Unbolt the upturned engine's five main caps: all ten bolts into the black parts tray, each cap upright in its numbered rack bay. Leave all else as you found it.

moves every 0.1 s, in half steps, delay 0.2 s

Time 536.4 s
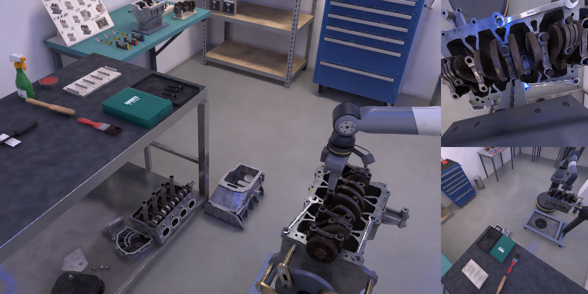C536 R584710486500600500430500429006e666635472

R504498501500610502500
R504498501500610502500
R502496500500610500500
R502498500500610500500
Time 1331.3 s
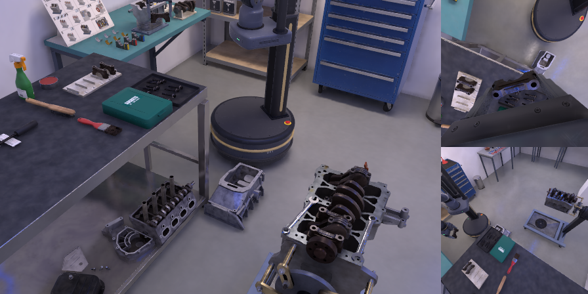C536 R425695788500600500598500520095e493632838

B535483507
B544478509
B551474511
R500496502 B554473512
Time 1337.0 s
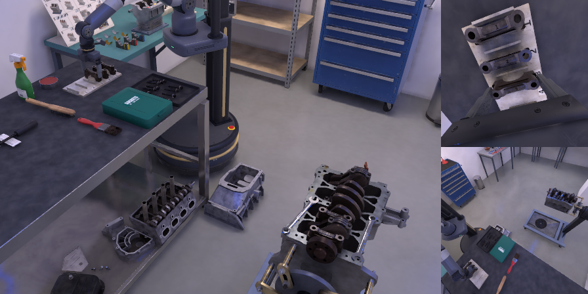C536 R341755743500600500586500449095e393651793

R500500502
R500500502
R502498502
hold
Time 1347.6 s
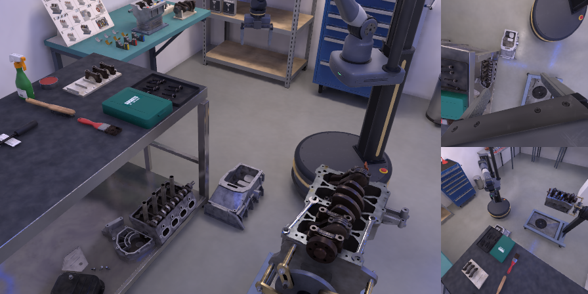C536 R545695700500600500600500497110e624631733

B472566487
B471568486
B471570486
B471569486
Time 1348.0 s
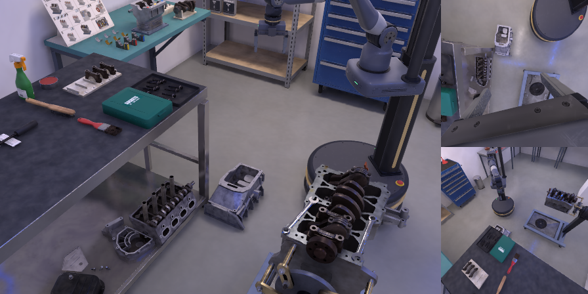C536 R559695681500600500600500492110e639631709

B471569486
B470571485
B470570486
B470571486
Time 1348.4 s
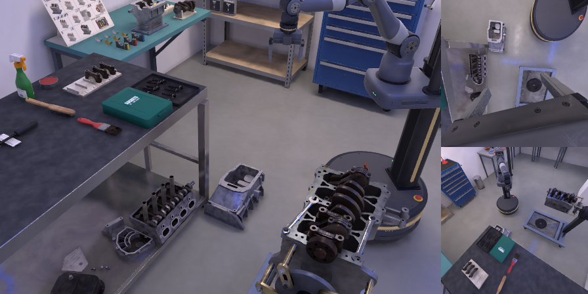C536 R574695656500600500599500488110e654631683

B470570486
B470570486
B471569486
B472567486
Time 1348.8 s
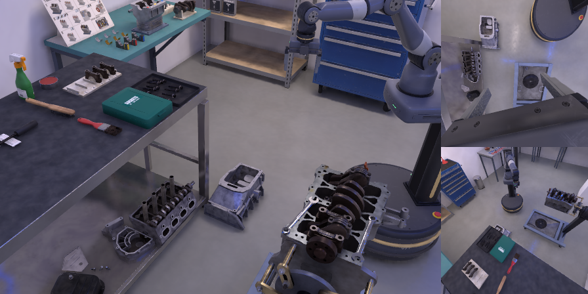C536 R587695633500600500599500483110e668631657

B472566486
B471567486
B473565487
B474562488
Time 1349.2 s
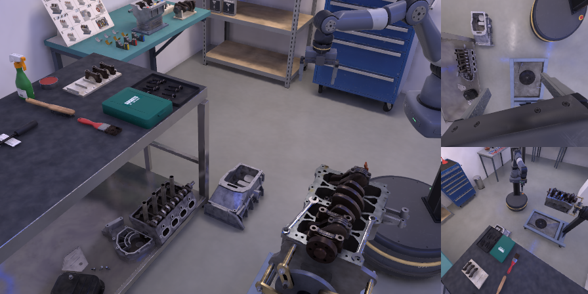C536 R597695614500600500598500480110e680631632

B474560488
B475559488
B476556489
B477553489
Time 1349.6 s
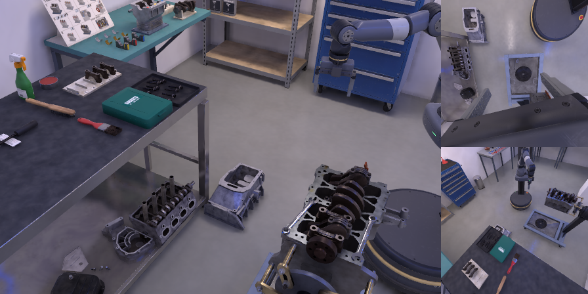C536 R607695593500600500597500476110e690631608

B478552489
B479550490
B480546491
B481543491
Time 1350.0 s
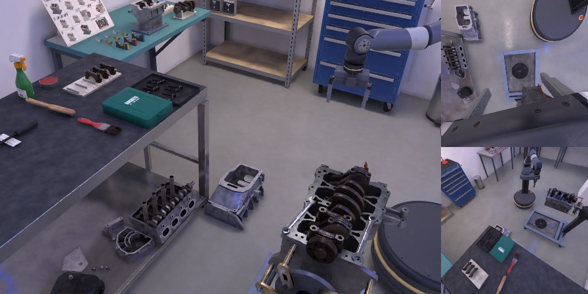C536 R615695574500600500596500473110e698631587

B483540492
B484537492
B486534493
B487530494
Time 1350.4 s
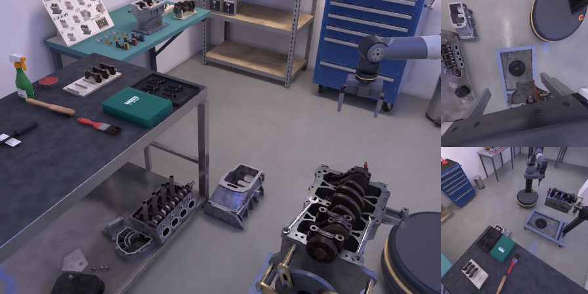C536 R620695560500600500596500470110e704631571

B488527495
B490523495
B492520496
B493517497
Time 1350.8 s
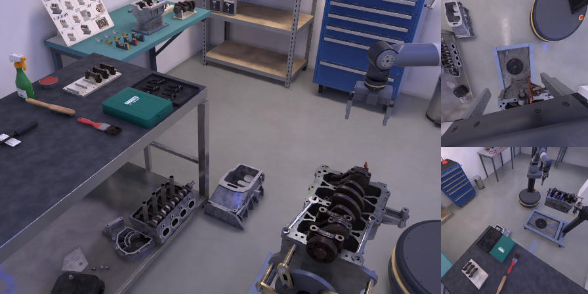C536 R624695549500600500595500469110e708631560

B494512497
B496509498
B498505499
hold
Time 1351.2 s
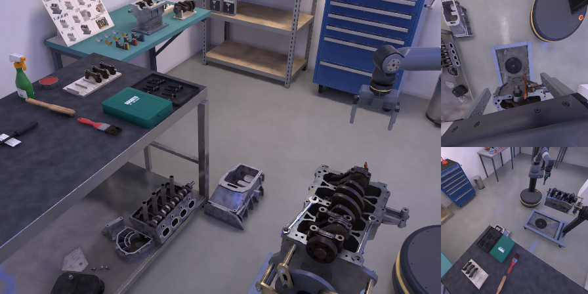C536 R626695544500600500595500468110e710631555

hold
hold
hold
hold
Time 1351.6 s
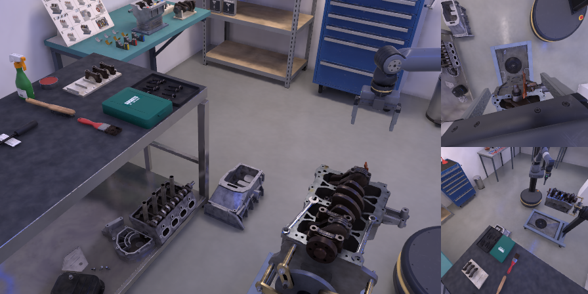C536 R626695543500600500595500468110e710631554

B500506499
B501518496
B502533493
B503545491
B504554489
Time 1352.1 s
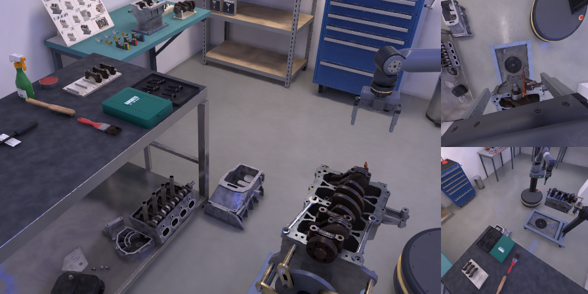C536 R624695537500600500594500466110e708631548

B504557488
B504558488
B504554489
B504546491
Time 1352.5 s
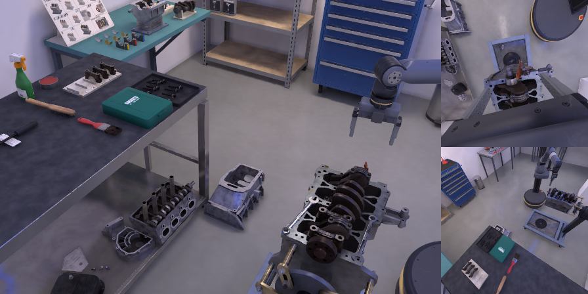C536 R618695518500600500593500463110e703631527

B502534493
B501520496
B501510498
B503510498
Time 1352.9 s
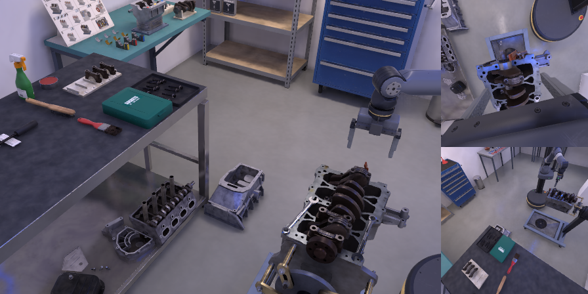C536 R615695508500600500592500461110e699631514

B505520496
B509533494
B512544492
B514552490
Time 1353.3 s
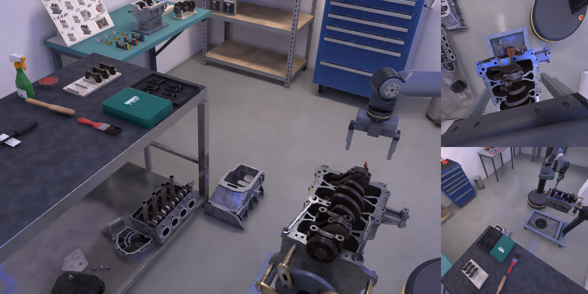C536 R611695503500600500592500460110e695631507

B515558489
B516560489
B517561488
B517560488
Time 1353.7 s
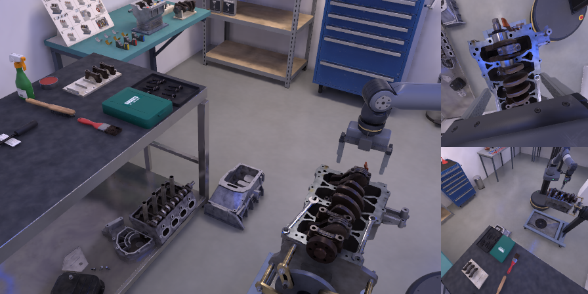C536 R598695483500600500590500457110e684631487

B516556489
B513549491
B510540493
B508528495
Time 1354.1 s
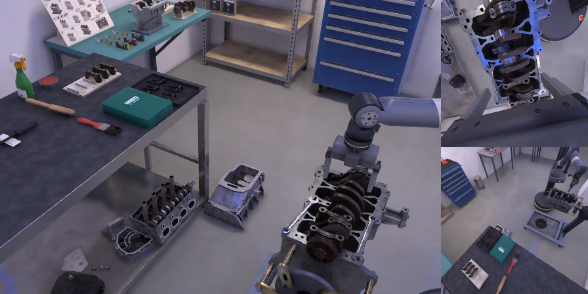C536 R586695468500600500589500454110e671631468

B505516497
hold
hold
hold
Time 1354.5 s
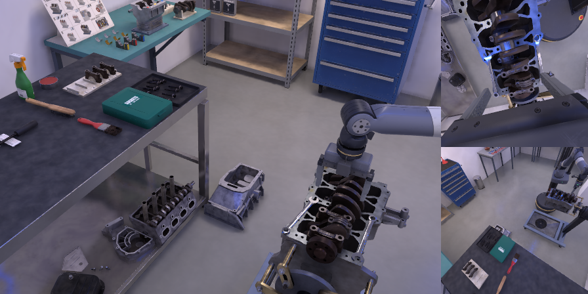C536 R583695464500600500589500454110e667631462

hold
R502508500
R504518503
R504530501500498500500
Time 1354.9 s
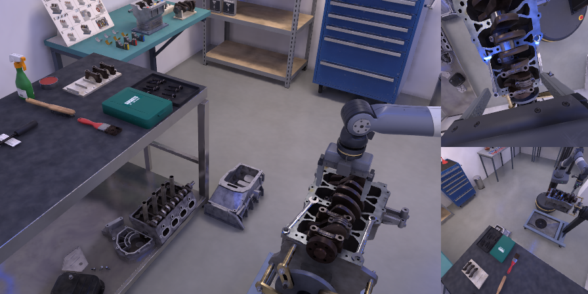C536 R583695464500600500589500454110e667631462

R504540501
R504544501500498500500
R504542503
R504534503500498502500
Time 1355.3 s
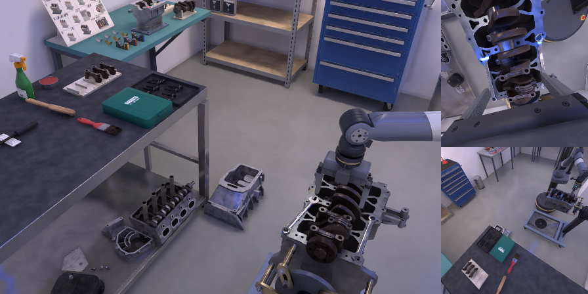C536 R583704464500600500589500455110e666631462

R504524501
R504510501
hold
hold
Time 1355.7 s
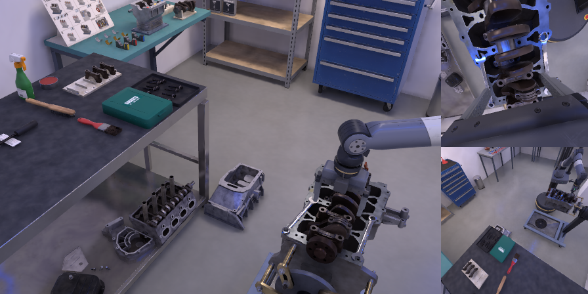C536 R583710464500600500590500456110e666632462

hold
R502504502
R500510502
R500518500
R502522500
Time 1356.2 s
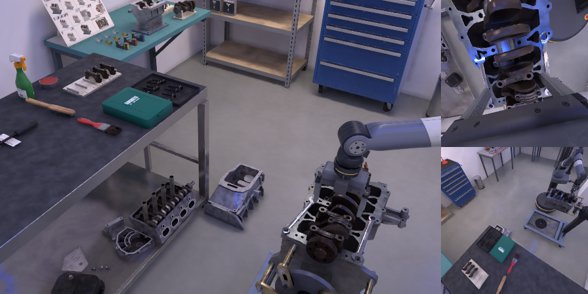C536 R583711464500600500590500456110e666632462

R502526500
R502528502
R504528503
R504524503
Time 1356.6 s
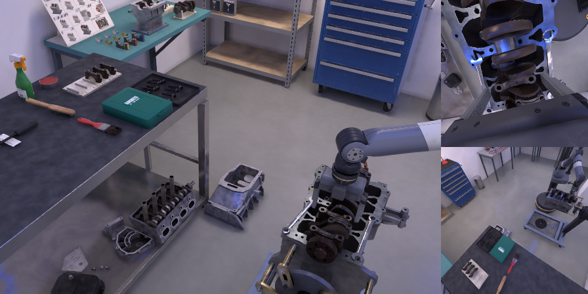C536 R583717464500600500590500456110e664634462

R504520503
R504514503
R502506500
hold
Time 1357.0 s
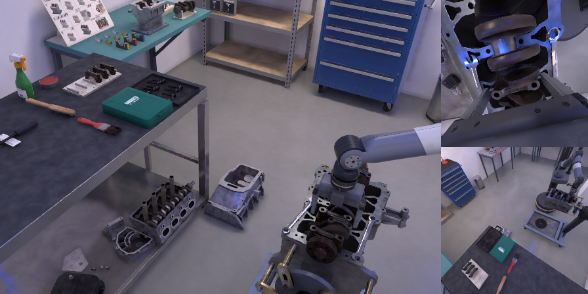C536 R583722464500600500590500456110e663635462

R502498500
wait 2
R502498500500500500460
R502498500500500500460
R504498501500500500460
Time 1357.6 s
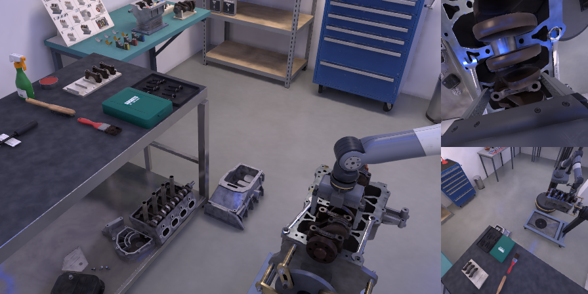C536 R583722464500600500590500456108e663635462

R504498503500500500460
R502498502500500500490
R502498502500500500490
R502498502500500500490
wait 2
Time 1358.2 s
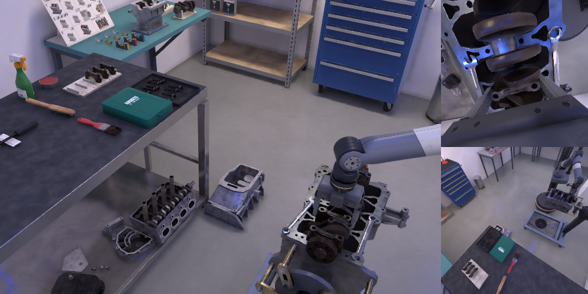C536 R583722464500600500590500455095e663635462

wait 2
R504496501
R504494501
R504492501
R502488500
R502482500
R502480500
R502478500
